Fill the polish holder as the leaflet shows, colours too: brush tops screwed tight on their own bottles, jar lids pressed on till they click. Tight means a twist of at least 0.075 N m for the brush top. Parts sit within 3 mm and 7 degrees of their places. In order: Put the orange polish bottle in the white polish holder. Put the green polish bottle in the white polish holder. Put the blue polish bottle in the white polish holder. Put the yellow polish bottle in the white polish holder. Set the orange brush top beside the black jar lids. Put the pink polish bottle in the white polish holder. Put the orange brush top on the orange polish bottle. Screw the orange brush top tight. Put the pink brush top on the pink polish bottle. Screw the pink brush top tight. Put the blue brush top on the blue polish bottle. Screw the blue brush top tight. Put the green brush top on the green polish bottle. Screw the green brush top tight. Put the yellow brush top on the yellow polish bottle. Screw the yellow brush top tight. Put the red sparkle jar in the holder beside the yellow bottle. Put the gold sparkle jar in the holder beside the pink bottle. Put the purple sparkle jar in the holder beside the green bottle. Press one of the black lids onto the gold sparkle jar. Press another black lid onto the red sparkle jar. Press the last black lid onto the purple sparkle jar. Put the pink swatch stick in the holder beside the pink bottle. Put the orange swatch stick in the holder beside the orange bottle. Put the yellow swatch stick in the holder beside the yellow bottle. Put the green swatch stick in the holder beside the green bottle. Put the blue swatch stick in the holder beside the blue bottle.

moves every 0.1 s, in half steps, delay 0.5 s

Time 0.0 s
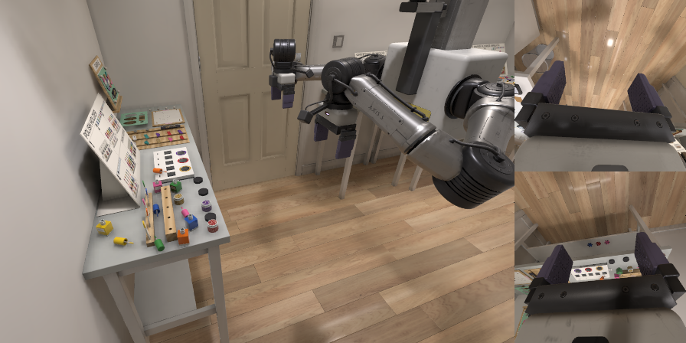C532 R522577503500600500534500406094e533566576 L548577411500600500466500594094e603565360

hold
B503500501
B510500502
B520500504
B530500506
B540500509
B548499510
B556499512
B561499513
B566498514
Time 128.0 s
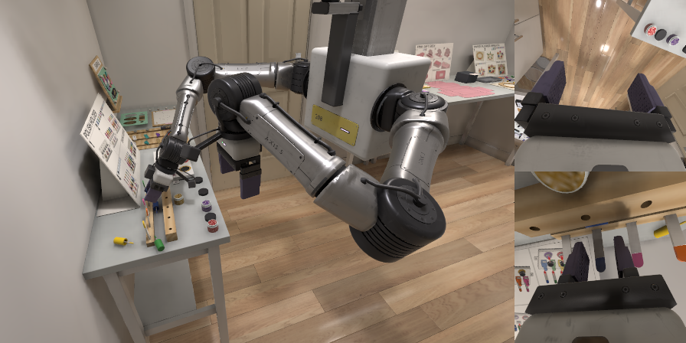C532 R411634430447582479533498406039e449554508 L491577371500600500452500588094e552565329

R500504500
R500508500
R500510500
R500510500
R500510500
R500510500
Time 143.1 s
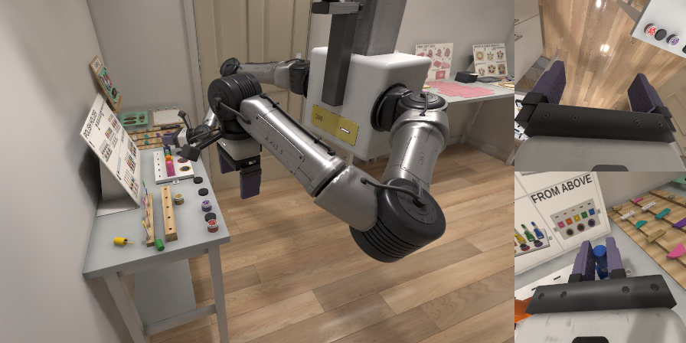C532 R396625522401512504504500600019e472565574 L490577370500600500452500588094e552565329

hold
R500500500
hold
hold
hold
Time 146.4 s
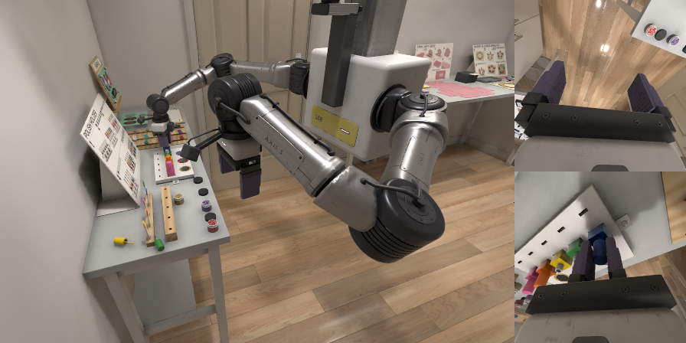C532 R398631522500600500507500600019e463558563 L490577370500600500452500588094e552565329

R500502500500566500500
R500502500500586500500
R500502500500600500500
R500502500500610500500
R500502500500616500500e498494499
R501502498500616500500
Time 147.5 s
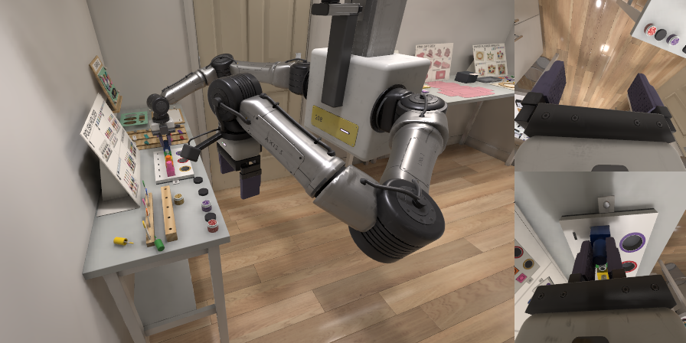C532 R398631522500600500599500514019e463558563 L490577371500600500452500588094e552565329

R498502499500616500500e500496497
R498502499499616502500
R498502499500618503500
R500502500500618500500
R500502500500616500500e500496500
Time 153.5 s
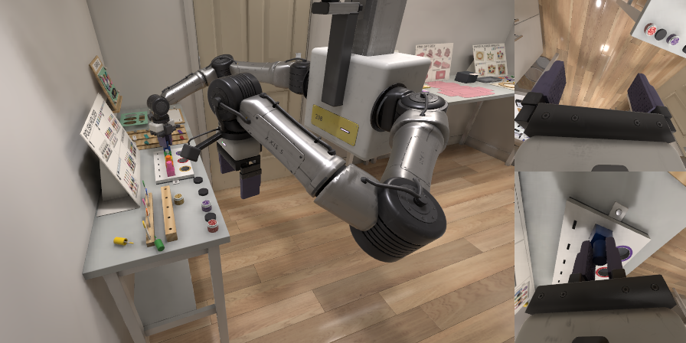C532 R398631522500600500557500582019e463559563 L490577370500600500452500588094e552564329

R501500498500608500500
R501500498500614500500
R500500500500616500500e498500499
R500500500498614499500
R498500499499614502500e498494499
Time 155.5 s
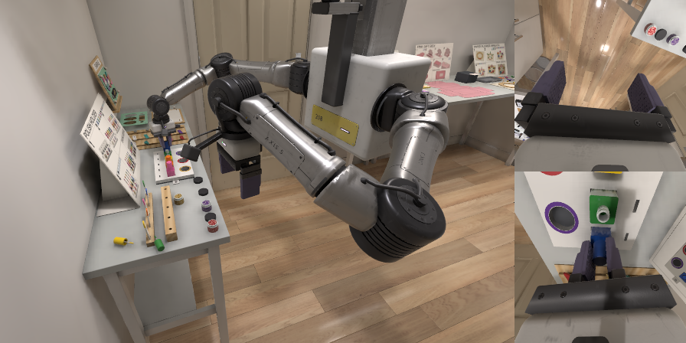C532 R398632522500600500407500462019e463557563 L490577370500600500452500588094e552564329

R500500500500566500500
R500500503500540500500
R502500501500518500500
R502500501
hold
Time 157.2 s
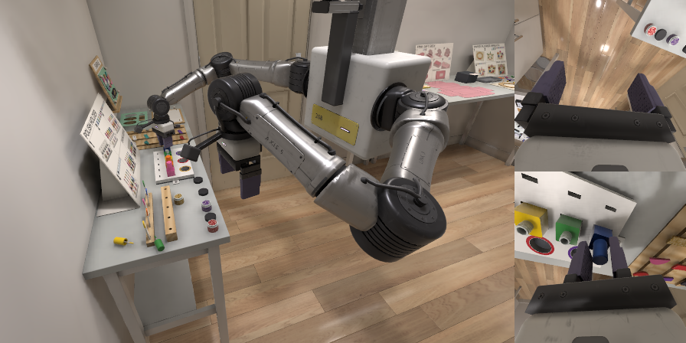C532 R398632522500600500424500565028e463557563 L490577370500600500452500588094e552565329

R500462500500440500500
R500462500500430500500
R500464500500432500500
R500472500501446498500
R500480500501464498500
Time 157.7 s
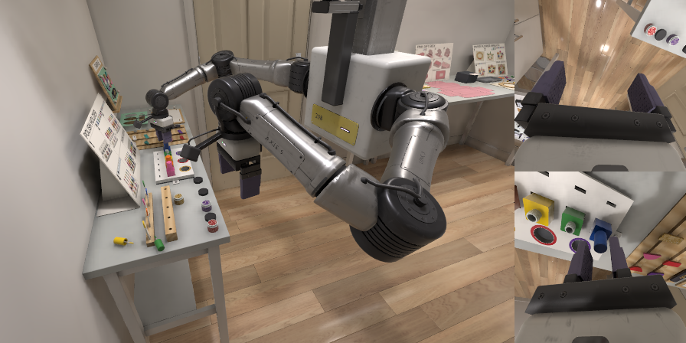C532 R398623522500600500412500548028e464554564 L491577370500600500452500588094e552565329

R500492500500482500500
R500498500
R500500500500498500500
hold
hold
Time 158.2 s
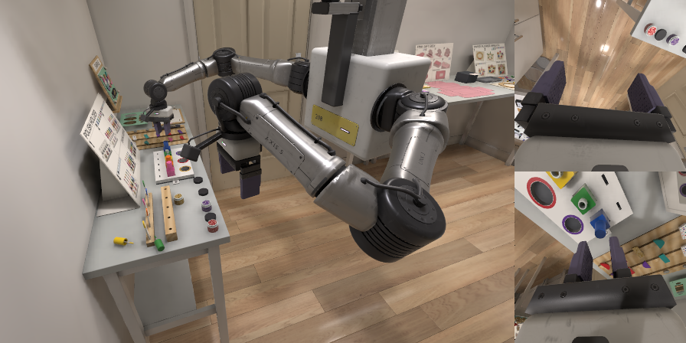C532 R398616522500600500400500502028e465552565 L490577370500600500452500588094e552565329

hold
B498500505
B493501516
B487502531
B480503545
B475505556
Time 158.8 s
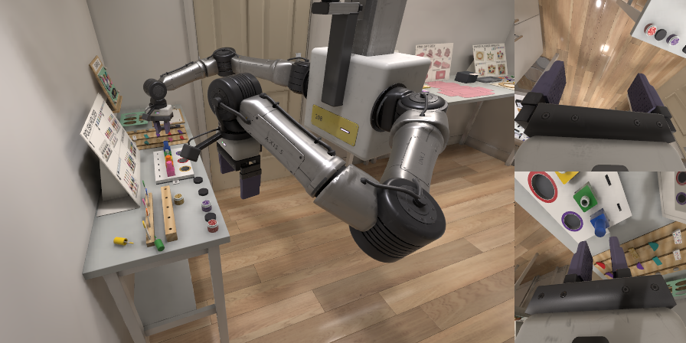C532 R398616522500600500400500500028e465552565 L490577370500600500452500588094e552565329

B472507564
B469508571
B467511576
B467513578
B469514576
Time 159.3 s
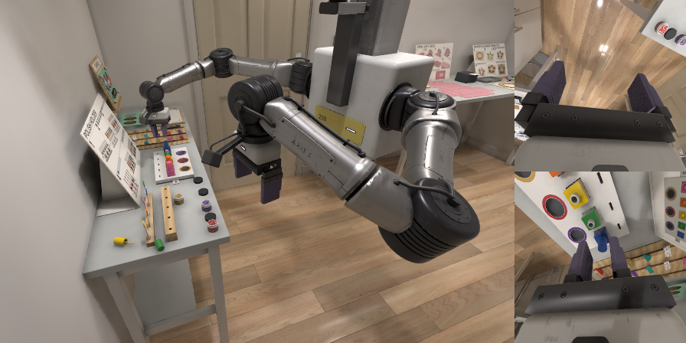C532 R399616506500600500401500490028e461552553 L506577364500600500443500582094e576565329

B472515572
B476515565
B480514557
B484512545
B489509532
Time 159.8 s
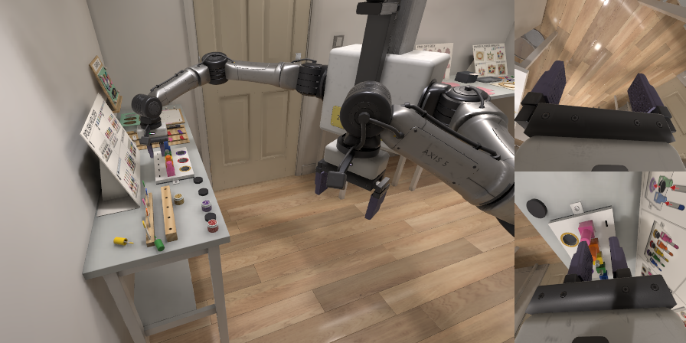C532 R415616456500600500408500461028e459552522 L559577352500600500422500562094e631565338

B494505518
hold
hold
hold
hold
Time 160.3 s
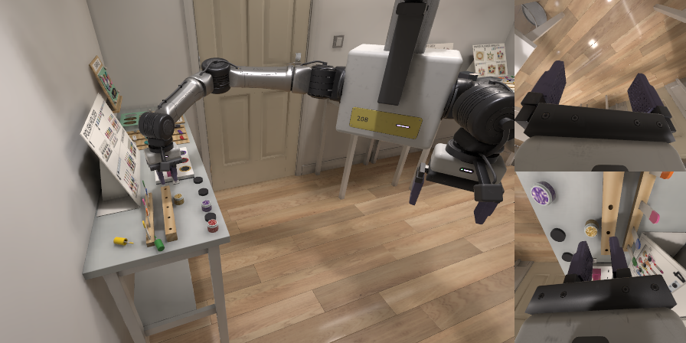C532 R433616425500600500417500444028e464552498 L594577350500600500411500546094e668565349

hold
R500506490502500501503
R501512477500500503500
R500522456501498506500
R501530439504498508500
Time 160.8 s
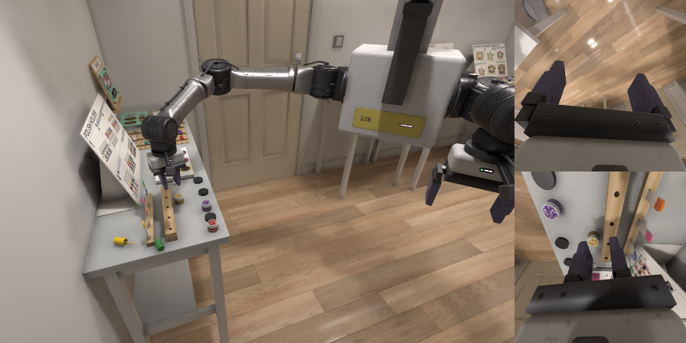C532 R434616423500600500417500444028e465552497 L595577350500600500411500546094e670565350

R502538422504496511503
R503544412504496511496
R501546408504496511500
R501546410503496513500e532526394
R500542418503496513500e539524402
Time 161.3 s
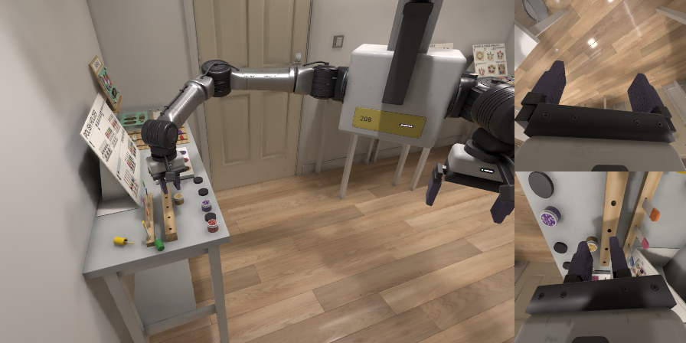C532 R433619417497600501418498443030e465553488 L596577350500600500411500546094e670565350

R501536429502496510500
R501526449502498507500
R500516469
R499506486500500503500
hold
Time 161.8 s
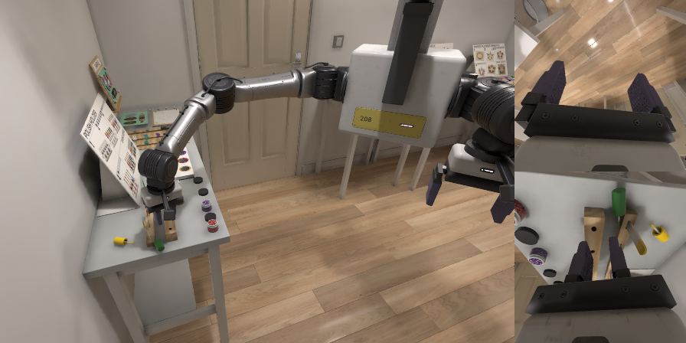C532 R434631394487599505420493440027e472560461 L596577350500600500411500546094e670565350

hold
hold
hold
hold
R498500499
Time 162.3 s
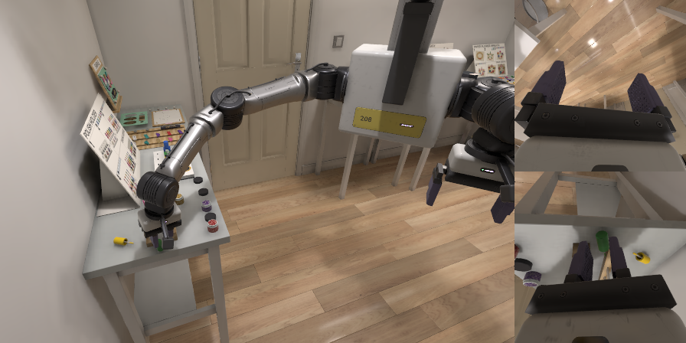C532 R434636385483598506421490439027e477564451 L596577350500600500411500546094e670565350

R497500500
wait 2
R498508499
R497516497499500502500
R497528497
R495536496
R497534497
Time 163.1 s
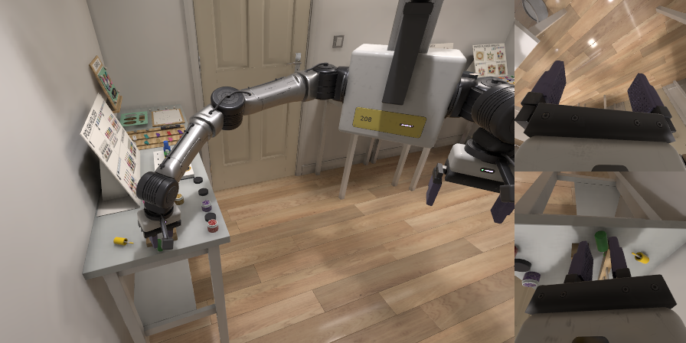C532 R433636385483598506421490439027e477564451 L596577350500600500411500546094e670565350

R498522499
R497510500
hold
hold
R501500498500500500484
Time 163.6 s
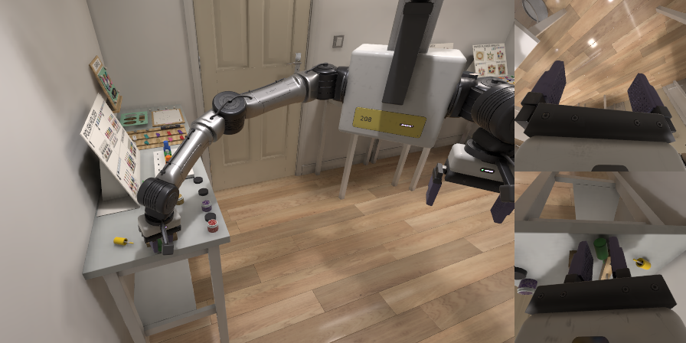C532 R433643384482598506421489439027e480570448 L596577350500600500411500546094e670565350

hold
hold
hold
hold
hold
hold
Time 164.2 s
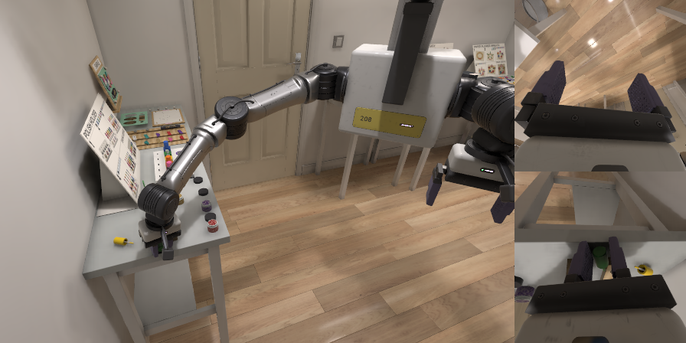C532 R432644384482598506421489439027e480571447 L596577350500600500411500546094e670565350

hold
R497486500
R497470500500498500500
R496440502500496500500
R498418506500490500500
R497402513500478500500e470430543
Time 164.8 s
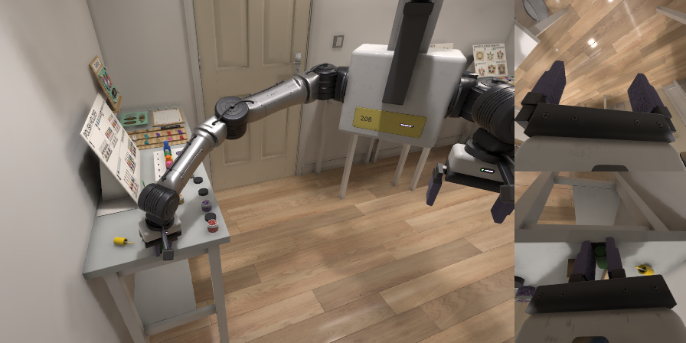C532 R433644384482598506421489440019e480571447 L596577350500600500411500546094e670565350

R495402522500464497500
R493414533501448496500
R491432542501434496500
R490456546501428496500
R490474546502426494500
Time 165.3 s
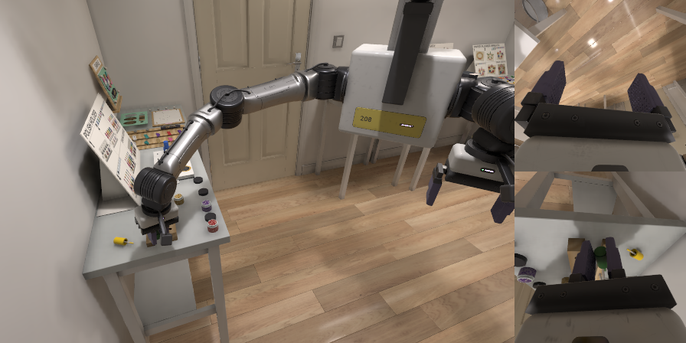C532 R432627385482598504427489433019e475560454 L596577350500600500411500546094e670565350

R490486546502426494500e485494560
R490494546503426497500e487494551
R489498548503426497500
R491502549503426497500
R492500548503426497500
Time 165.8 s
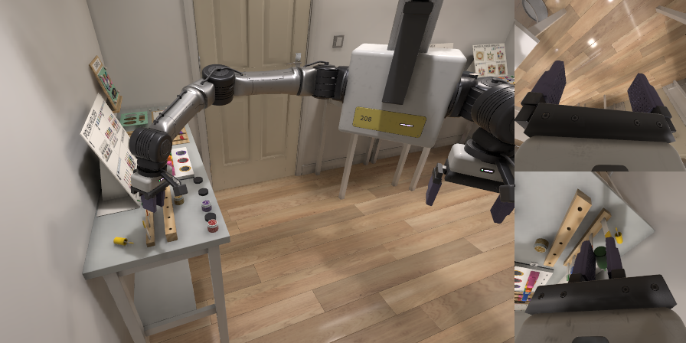C532 R430612396486599495475491404019e468551472 L596577350500600500411500546094e670565350

R491502549504424498500
R491500549506424499500
R491500549506424499500e498498534
R491500549506426499500e499494533
R489500548504426501500
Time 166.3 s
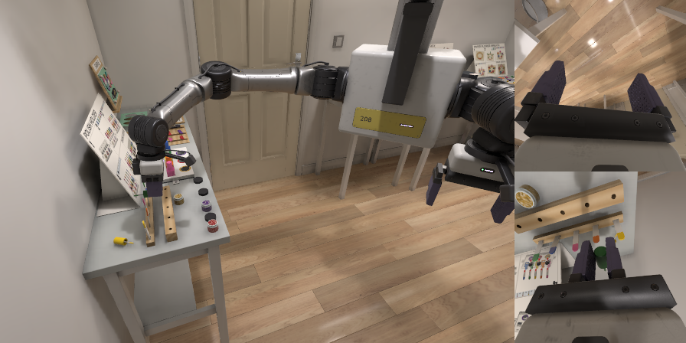C532 R428611408494599490541493409019e465552486 L596577350500600500411500546094e670565350

R489500548504424501500
R489500551504424501500
R488500552506426502500
R487500554507426501500
R487500557509426502500
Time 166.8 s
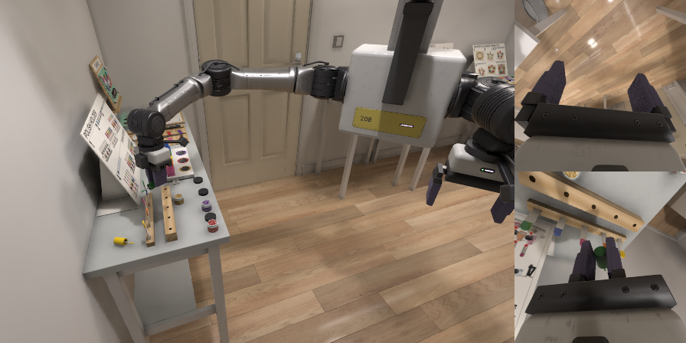C532 R425611421501600492589496455019e465552495 L596577350500600500411500546094e670565350

R487502560511426506500
R484500567514426509500e504496539
R482500573517430511500
R477500582520434519500
R474500592527438527500
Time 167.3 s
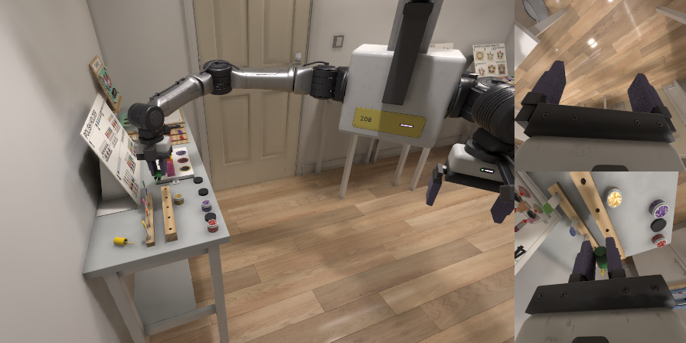C532 R422611435503600499598498521019e465554504 L596577350500600500411500546094e670565350

R469498601534452538500
R465496609538468549500
R463494615538480557500
R465494616539486563500
R466492614538490564500
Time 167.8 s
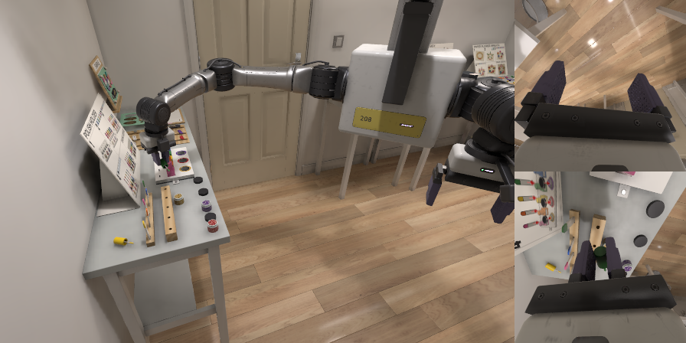C532 R416611458480597516563500578019e467554518 L596577350500600500411500546094e670565350

R466490611536490566500e537518569
R465492609535490565500e535516562
R470500602532490562500
R477516585527490553500
R484530564518492541500
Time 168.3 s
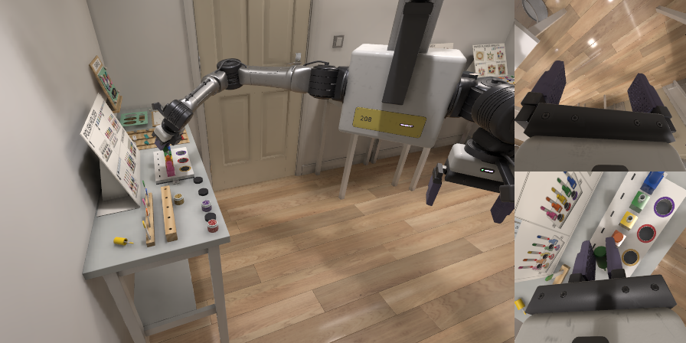C532 R408609485436568537550500586019e474558539 L596577350500600500411500546094e670565350

R489534535511496524500
R496530515
R497518503502500501500
hold
R500502500500500500500
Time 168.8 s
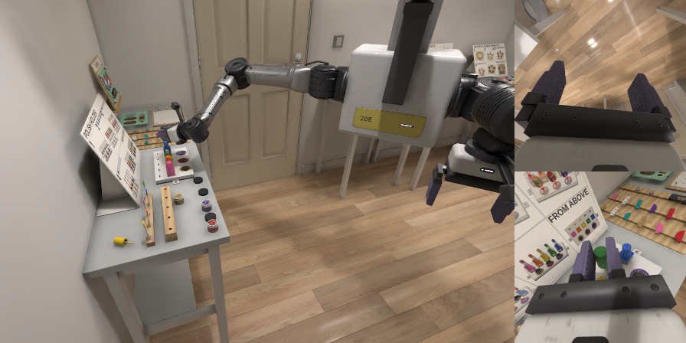C532 R402613511410516542542500591019e480560549 L596577350500600500411500546094e670565350

hold
hold
hold
R500504500
R502508501
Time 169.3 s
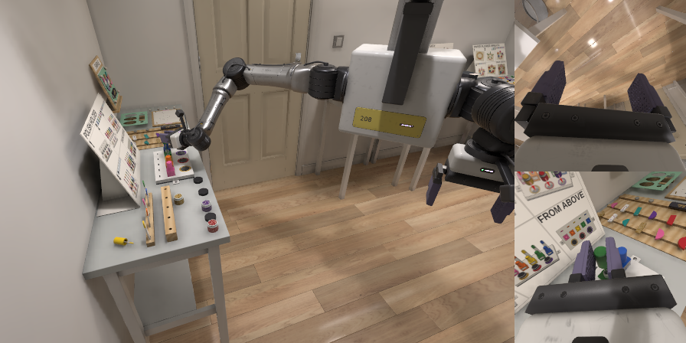C532 R401616511410513542542500591019e479560546 L596577350500600500411500546094e670565350

R502512501
R500512500
R500512500
R500512500
R500512500
R500512500
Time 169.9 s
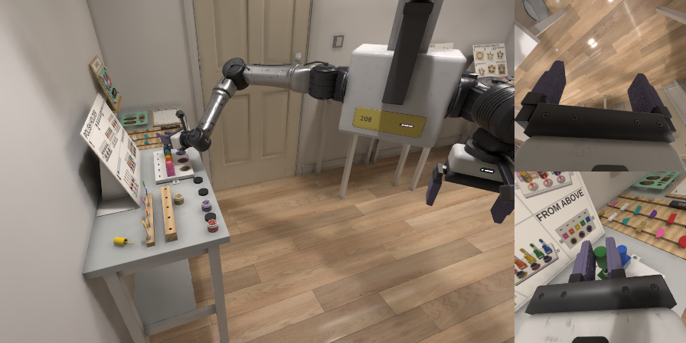C532 R401617512410513542542500591019e478560546 L596577350500600500411500546094e670565350

R500512500
R500512500
R500512500
R500512500
R500512500
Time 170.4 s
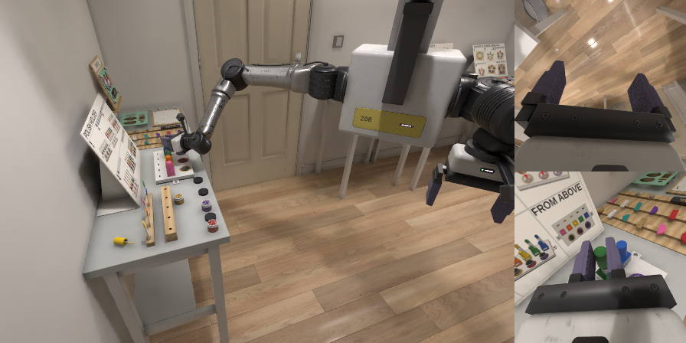C532 R401621512410513542542500591019e477560543 L596577350500600500411500546094e670565350

R500512500
R500512500
R500512500
R501510498
R500506500
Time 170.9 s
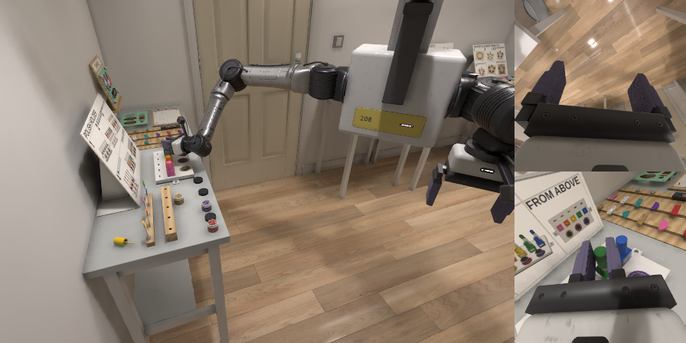C532 R401624512410513542542500591019e476561541 L596577350500600500411500546094e670565350

R500504500
R500500500500500500500
hold
hold
hold
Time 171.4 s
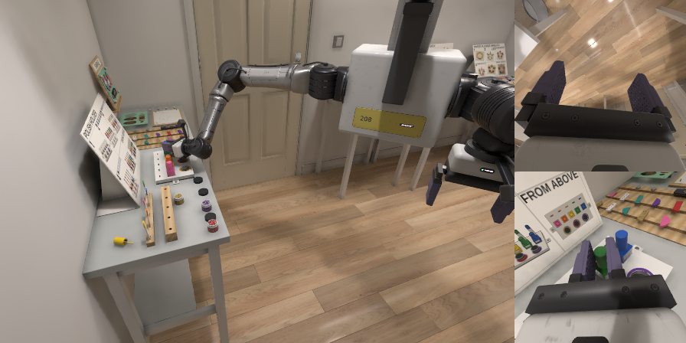C532 R401626511410513542542500591019e475561539 L595577350500600500411500546094e670565350

hold
hold
R500500500500500500515
R500500500500502500509
hold
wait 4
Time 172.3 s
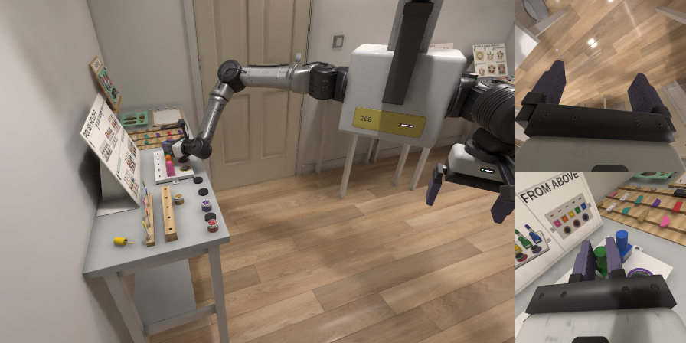C532 R401626511410513542543500591019e474561539 L596577350500600500411500546094e670565350

R500504500495498491500
R499506502487498474500
R497508503480500455500
R496512502474500440500
R497512500470498432500
R500512500469498431500
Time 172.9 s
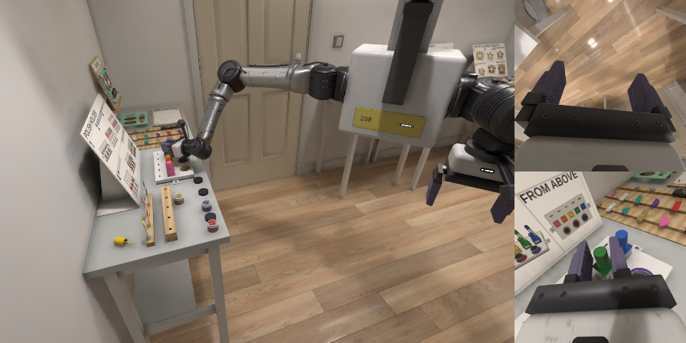C532 R401626511411515542542500591028e475561539 L596577350500600500411500546094e670565350

R503510500467498429500
R504510498469498428500
R504508498469498428500
R505506497467498429500
R507502495471498438500
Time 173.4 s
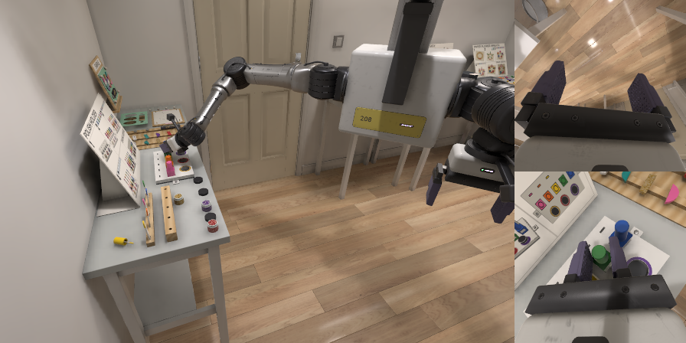C532 R401629512428561534542499591028e481559550 L596577350500600500411500546094e670565350

R507500495477500450484
R504500495485500467500
R503502497493500484500
R503502500498500496500
hold
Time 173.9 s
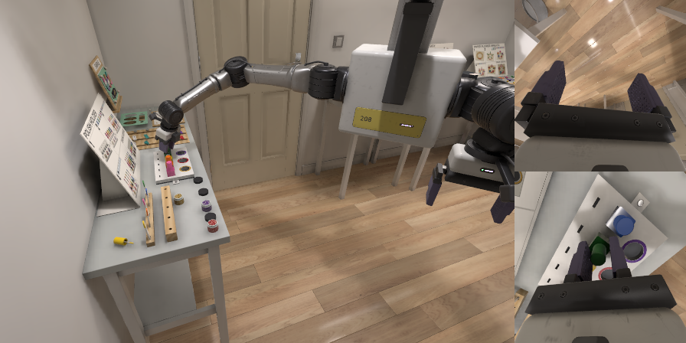C532 R402631512485599507540500592028e477559544 L596577350500600500411500546094e670565350

hold
R500502500500500500492
R500502500500514500500
R500502500500534500500
R500502500500558500500
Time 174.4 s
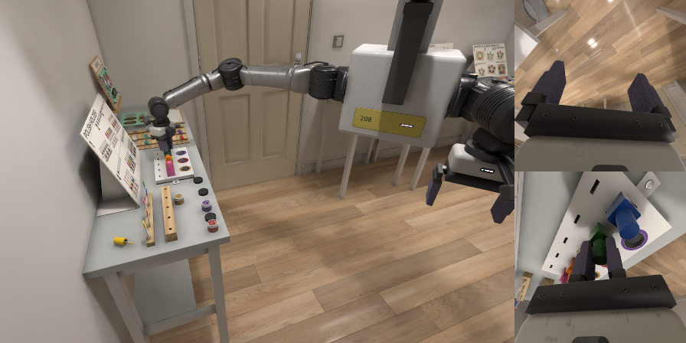C532 R402631511500600499540501592019e475559539 L596577350500600500411500546094e670565350

R500502500500578500500
R500502500500594500500
R500502500500606500500
R500502500501612498500
R500502500501614498500
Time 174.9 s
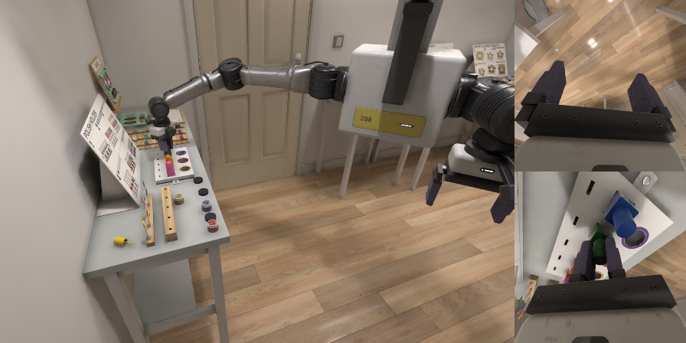C532 R402631511500600499554501584019e475559539 L595577350500600500411500546094e670565350

R501502498500614500500
R501502498500614500500
R500502500500612500500
R500502500500614500500
R500502500500614500500
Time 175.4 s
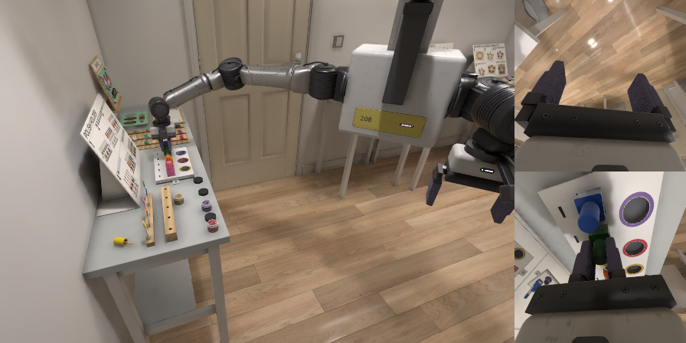C532 R402631511500600500600500509019e474558539 L596577350500600500411500546094e670565350

R500502500498614499500e503504500
R500502500498614499500
R500502500500614500500
R500502500500614500500
R500502500500614500500
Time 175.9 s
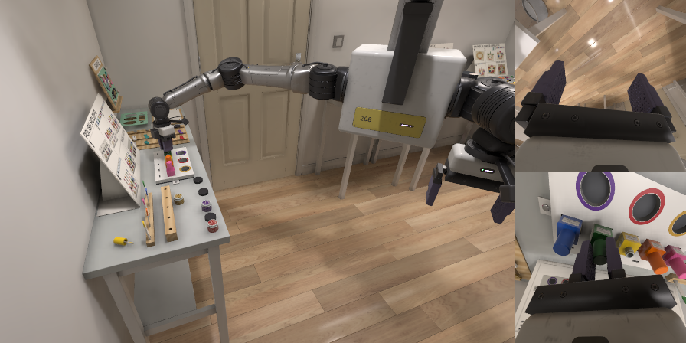C532 R402631511500600500559500419019e474558539 L596577350500600500411500546094e670565350

R500502500500614500500
R500502500500614500500
R500502500500612500500
R500502500500614500500
R500502500500614500500
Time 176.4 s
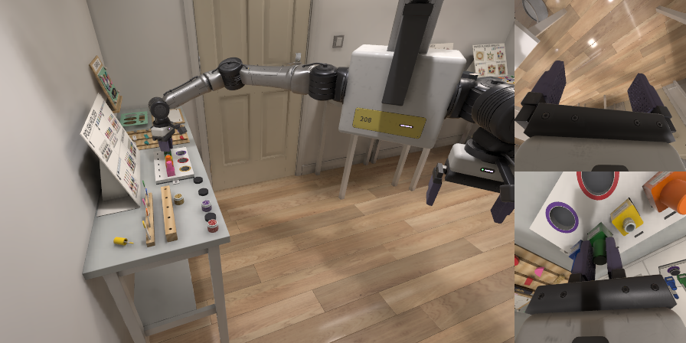C532 R402631511500600499460500408019e474558539 L596577350500600500411500546094e670565350

R500502500500614500500
R500502500500608500500
R500502500500598500500
R500502500500584500500e502506501 Le499500502
R500502500500568500500
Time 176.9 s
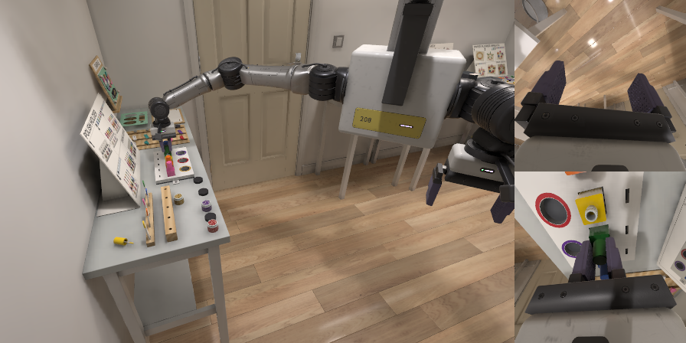C532 R402631511500600500400500498019e474558539 L596577350500600500411500546094e670565350

R500502500500544500500
hold
R500502500500504500500
hold
R500502500500500500515
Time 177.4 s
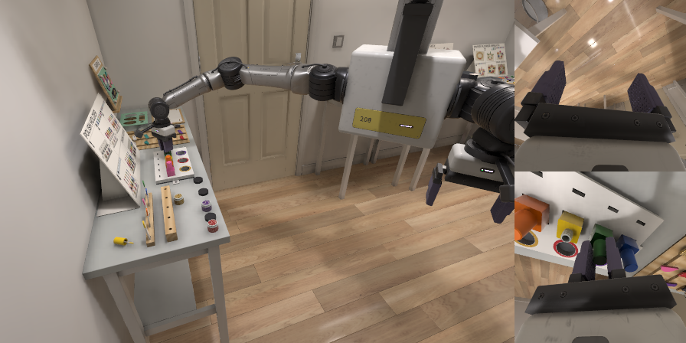C532 R402631511500600500427500568019e474559539 L595577350500600500411500546094e670565350

R500502500500498500507
hold
hold
hold
hold
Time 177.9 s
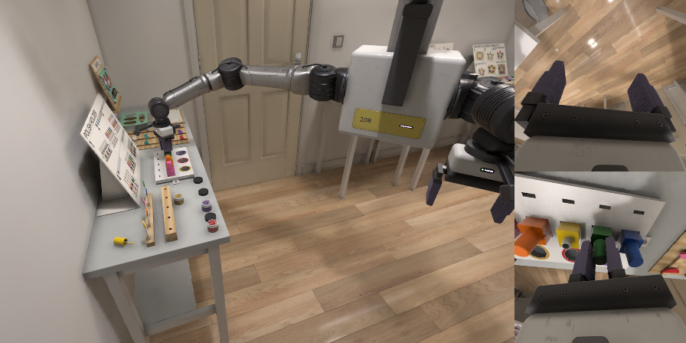C532 R402631511500600500437501578019e474559538 L596577350500600500411500546094e670565350

hold
R500500500500486500500
R500500500500466500500
R500500500500440500500
R500500500500418500500
R500500500500400500500
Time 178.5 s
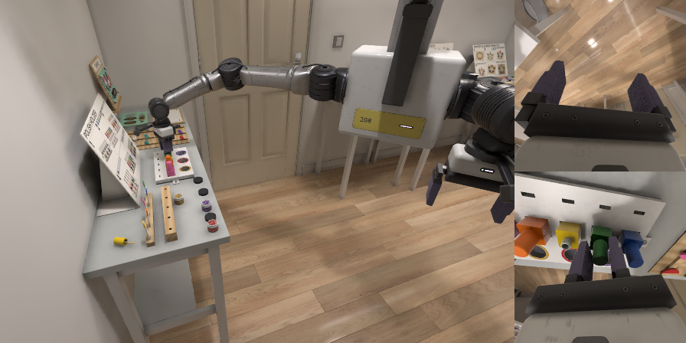C532 R402632511500600500437501578026e474559538 L596577350500600500411500546094e670565350

R500500500500390500500
R500500500500384500500
R500500500500382500500
R500500500500382500500
R500500500500382500500
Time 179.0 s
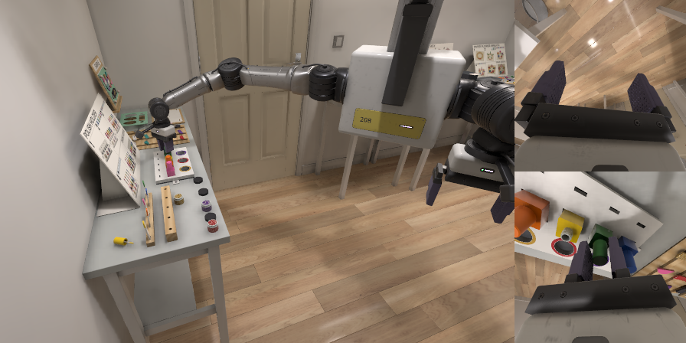C532 R402632511500600500408500538026e474559538 L596577350500600500411500546094e670565350

R502500501500382500500
R500500500500382500500
R500500500500382500500
R500500500500384500500
R500500500500382500500
